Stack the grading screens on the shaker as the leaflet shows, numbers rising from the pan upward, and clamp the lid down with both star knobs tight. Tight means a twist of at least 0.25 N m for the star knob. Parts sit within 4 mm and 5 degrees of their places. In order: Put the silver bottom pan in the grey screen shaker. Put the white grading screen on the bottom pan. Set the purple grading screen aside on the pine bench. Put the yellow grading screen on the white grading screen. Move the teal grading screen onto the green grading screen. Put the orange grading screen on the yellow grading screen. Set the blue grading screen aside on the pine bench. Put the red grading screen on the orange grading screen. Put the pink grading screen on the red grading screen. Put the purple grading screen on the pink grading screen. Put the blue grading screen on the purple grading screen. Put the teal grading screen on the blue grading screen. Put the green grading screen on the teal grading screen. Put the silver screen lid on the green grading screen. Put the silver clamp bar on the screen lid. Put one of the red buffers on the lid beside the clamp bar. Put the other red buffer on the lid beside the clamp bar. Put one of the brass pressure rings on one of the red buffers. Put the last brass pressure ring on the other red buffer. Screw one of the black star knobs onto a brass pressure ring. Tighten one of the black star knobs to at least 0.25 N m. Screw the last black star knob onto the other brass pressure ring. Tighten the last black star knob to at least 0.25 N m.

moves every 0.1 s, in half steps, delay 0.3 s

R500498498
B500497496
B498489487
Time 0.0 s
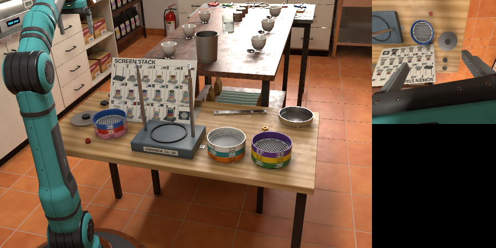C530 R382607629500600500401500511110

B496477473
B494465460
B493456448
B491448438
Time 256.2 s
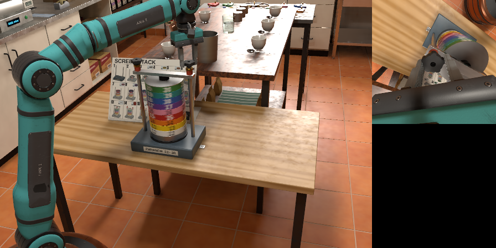C530 R494630586500600500403500477041

R498498499500650500500
R496498497500650500500
R496498498500650500500
R497498498500650500500
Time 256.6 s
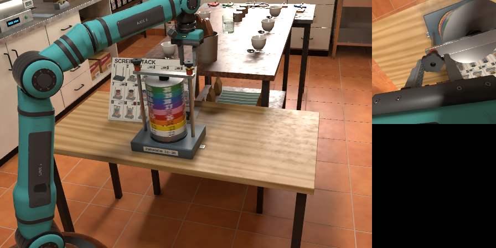C530 R494630587500600500424500565041

R496498498500650500500
R497498497500648500500
R496498498500648500500
R496498499500650500500
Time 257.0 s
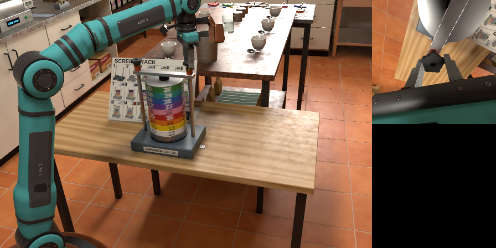C530 R494630587500600500487500599041

R495498498500650500500
R496498498500650500500
R496498499500650500500
R497498498500650500500
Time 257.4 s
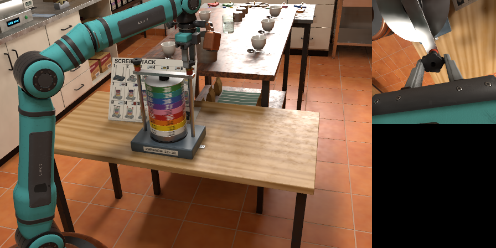C530 R495630586500600500564500577041

R494498498500648500500
R496498499500640500500
R496498498500618500500
R496498499500590500500
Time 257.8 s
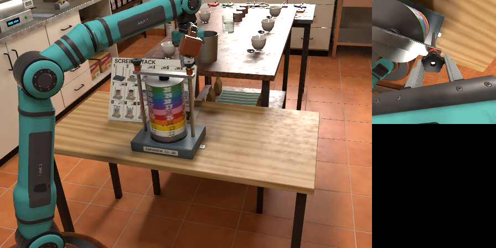C530 R495631586500600500600500504041

R496498500500554500500
hold
hold
hold
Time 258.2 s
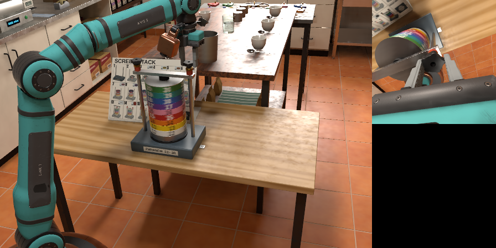C530 R494631586500600500583500444041

hold
R497498500500498500514
R497498500500498500513
hold
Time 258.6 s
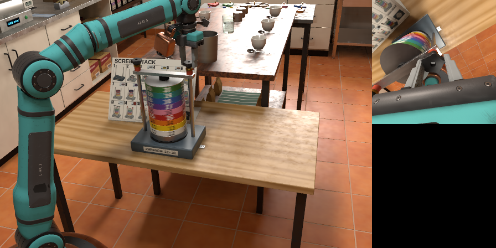C530 R494631586500600500578500438041

hold
R497496500500498500500
R497496500500478500500
R497498500500450500500
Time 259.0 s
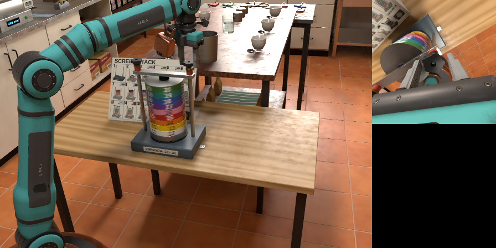C530 R494631586500600500579500438054

R499498498500412500500
R500498500500382500500
R498498501502364499500
R498498501502356499500
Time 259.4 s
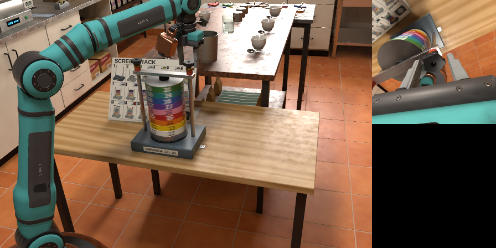C530 R494631586500600500590500457054

R496496500500352498500
R496496499500350498500
R496496501501350498500
R497498501500352500500
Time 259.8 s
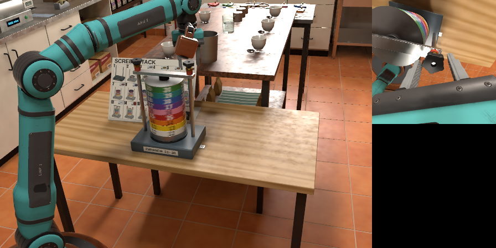C530 R494631586500600500591500542054

R497498500500352500500
R496498501500352500500
R496498500502350499500
R496496499502350500500
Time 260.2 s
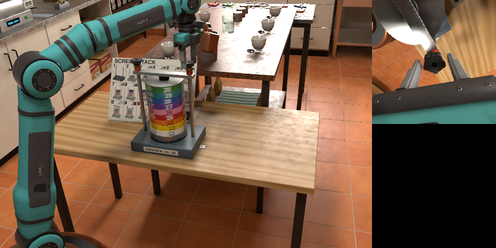C530 R494631586500600500540500592054

R496498498502352498500
R497498497500352498500
R496498498501352498500
R497498498500350500500
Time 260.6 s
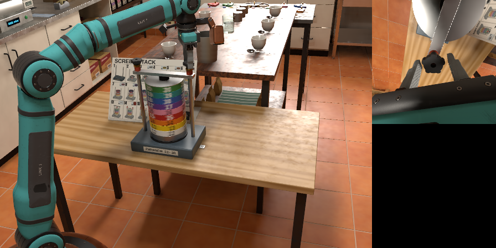C530 R494631586500600500459500591054

R497498497500350500500
R498498497500352500500
R499498496500352500500
R498498496500352500500
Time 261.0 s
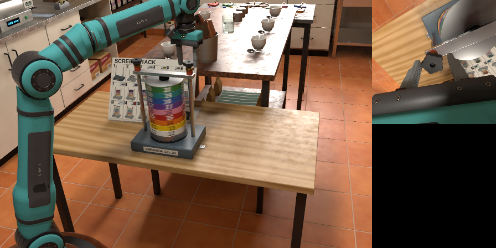C530 R493631586500600500405500531054

R498498498500350500500
R499498497499352502500
R499496497499370502500
R500498497499394501500
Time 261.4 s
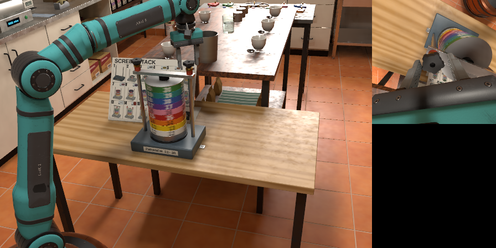C530 R493631586501600500413501451054

R499498498500430500500
R499498498500462500460
R497496499500486500460
R497498499500498500460
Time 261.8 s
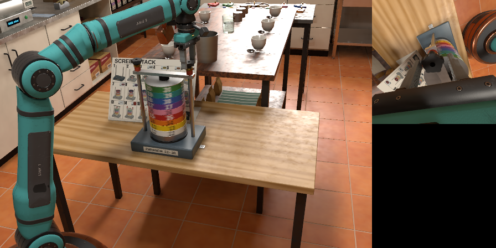C530 R494631586500600500463500407053

R497496497500500500490
R497496497500502500490
R497498497500524500490
R497498497500552500500
R497498499500588500500
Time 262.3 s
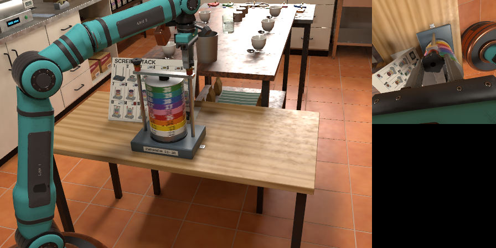C530 R494631586500600500466500406041

R496498497500618500500
R496498498500638500500
R496498498500648500500
R496498499500650500500
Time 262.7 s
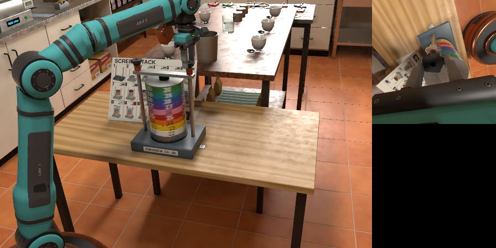C530 R494631586500600500440500420041

R496498498500652500500
R496498499500652500500
R496498498500652500500
R496498499500650500500
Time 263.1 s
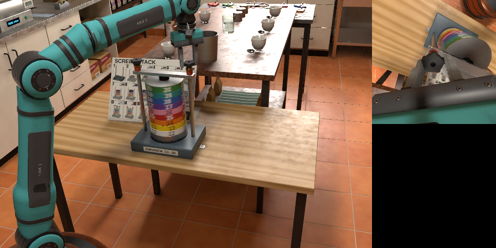C530 R494631586500600500401500487041

R497498497500650500500
R496498498500652500500
R497498497500652500500
R497498498500652500500
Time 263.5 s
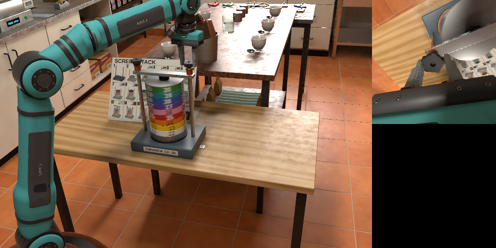C530 R494631587500600500424500564041

R497498497500652500500
R496498497500652500500
R496498496500652500500
R495498497500650500500
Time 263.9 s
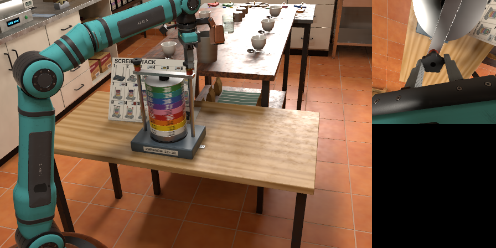C530 R494631587500600500496500600041

R496498497500650500500
R495498497500650500500
R495498496500652500500
R495498497500652500500
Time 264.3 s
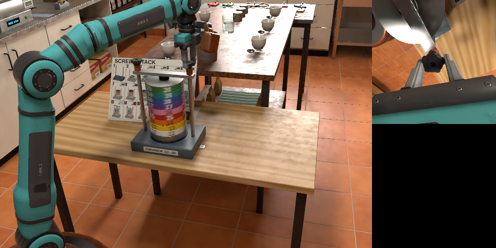C530 R495631586500600500571500570041

R494498498500650500500
R494498498500632500500
R496498499500608500500
R496498499500570500500
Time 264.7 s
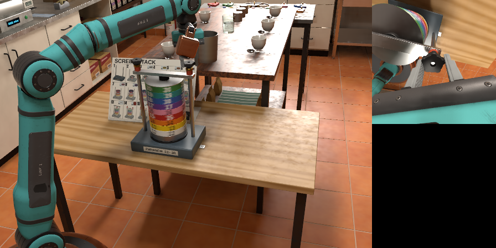C530 R495631586500600500600500494041

R496498500500538500500
hold
hold
hold
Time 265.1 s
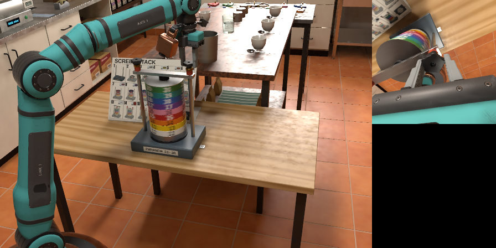C530 R494631586500600500581500442041

hold
R497496500500500500514
R497496500500500500513
hold
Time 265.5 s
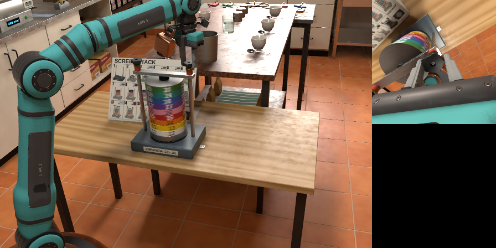C530 R494631586500600500579500439041

hold
R497498500500490500500
R497498500502466499500
R497498500502432499500
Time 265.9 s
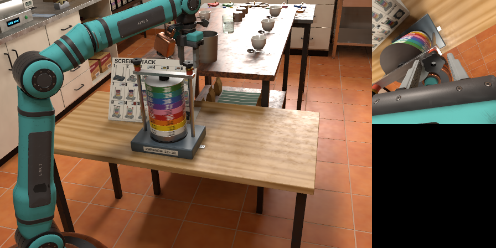C530 R494631586500600500579500439054

R497498499500396500500
R497498499500372500500
R498498501500358500500
R498498500500354500500
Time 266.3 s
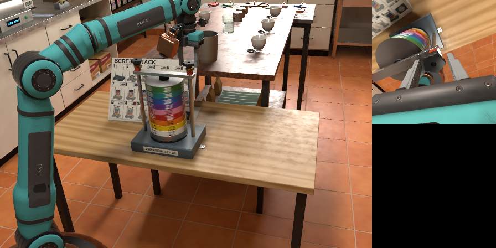C530 R494631586500600500594500465054

R498496500500352498500
R498498501500352498500
R497496501501350498500
R496498499500350500500
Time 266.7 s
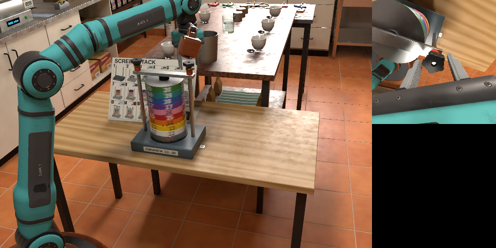C530 R494631586499600500591501542054

R494498500500350500500
R496498500500352500500
R496498499502352499500
R496496498502352500500
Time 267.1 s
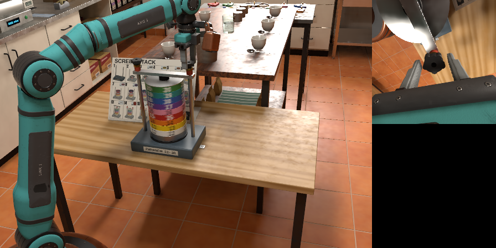C530 R494631586500600500529500596054

R496496498502352500500
R497496497501352498500
R497498498501350498500
R497498497501350499500
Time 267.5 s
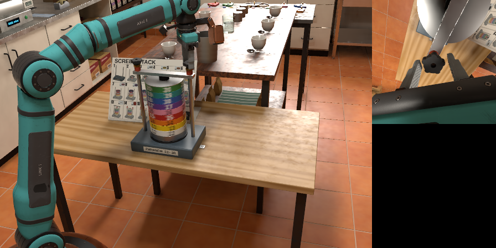C530 R494631586500600500450500586054

R498498497500350500500
R498498496500352500500
R499498496500352500500
R498498498500352500500
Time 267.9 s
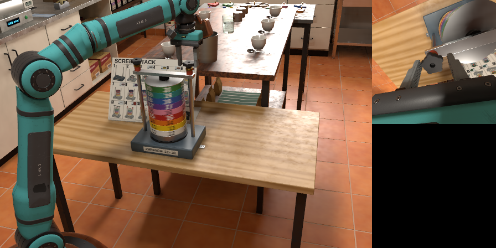C530 R493631586500600500402500521054

R498498498500352500500
R499498497499360502500
R500498497499380502500
R500498497499410501500
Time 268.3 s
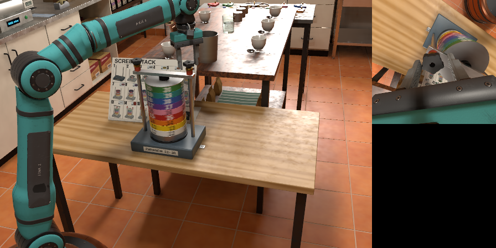C530 R493631586501600500419501442054

R499498498500448500500
R497498499500476500460
R497498499500492500460
R498498501500498500460
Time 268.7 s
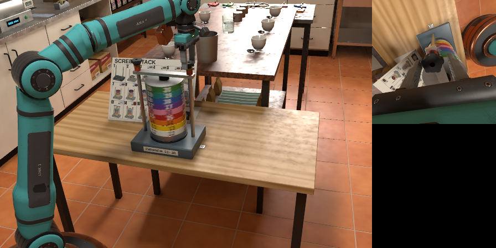C530 R494631586500600500463500407054

R497498497500500500490
R497498497500512500490
R497498497500536500490
R497498497500570500500
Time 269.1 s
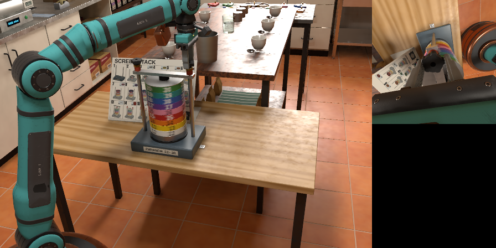C530 R494631586500600500466500406041

R497498497500604500500
R496498497500630500500
R496498498500642500500
R496498499500648500500
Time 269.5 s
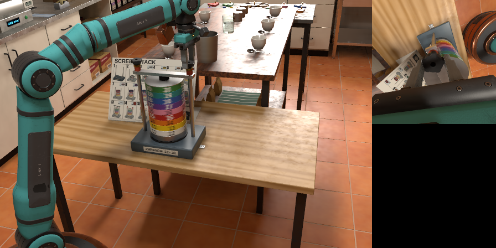C530 R494631586500600500440500420041

R497498498500650500500
R496498499500652500500
R496498497500652500500
R496498498500652500500
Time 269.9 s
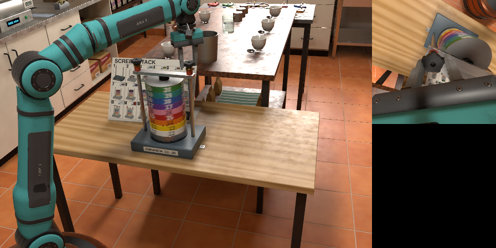C530 R494631586500600500401500487041

R495498497500650500500
R496498497500650500500
R496498498500650500500
R497498498500652500500
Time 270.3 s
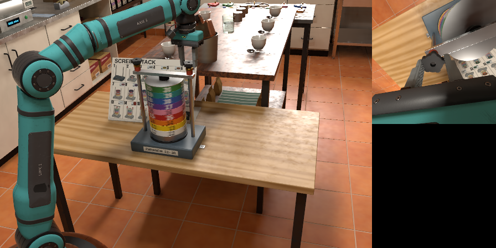C530 R494631587500600500424500565041

R495498497502652501500
R497498497502652500500
R496498496500652500500
R495498497500650500500
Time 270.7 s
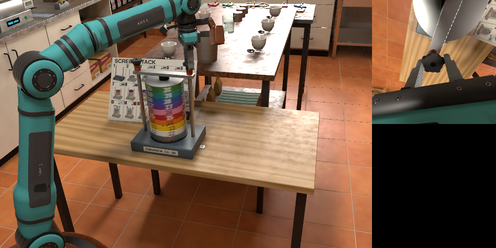C530 R494631587500600500496500600041

R495498498500650500500
R495498496500650500500
R494498497500652500500
R495498497500652500500
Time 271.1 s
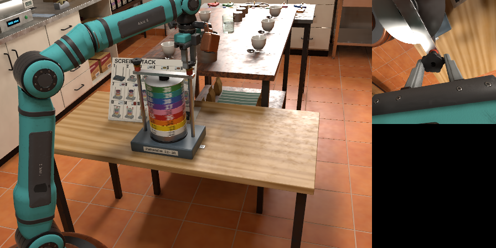C530 R495631586500600500571500570041

R494498498500652500500
R494498497500642500500
R494498498500620500500
R496498499500590500500
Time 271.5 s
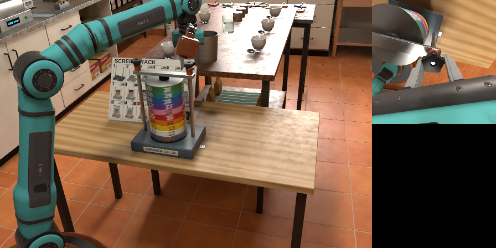C530 R494631586500600500600500494041

R496498500500554500500
R496498500500528500500
hold
hold
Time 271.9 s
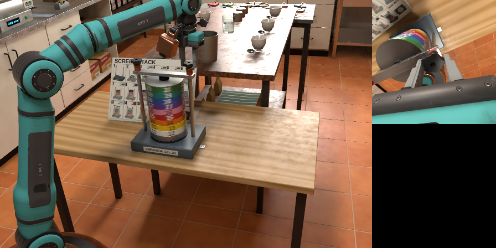C530 R494631586500600500582500442041

hold
R497498500500500500515
R497498500500500500513
hold
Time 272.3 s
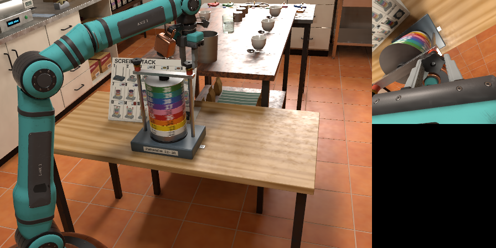C530 R494631586500600500579500439041

hold
hold
R497496500500478500500
R497496500502450499500
R497496500502412499500
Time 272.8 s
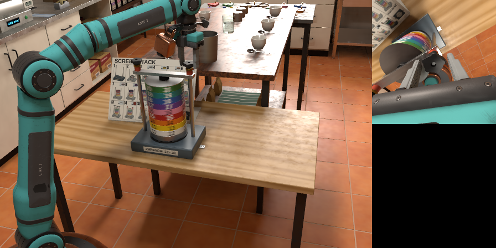C530 R494631586500600500579500439054

R497498499500382500500
R497498499499364498500
R498498501499356498500
R498498500500352498500
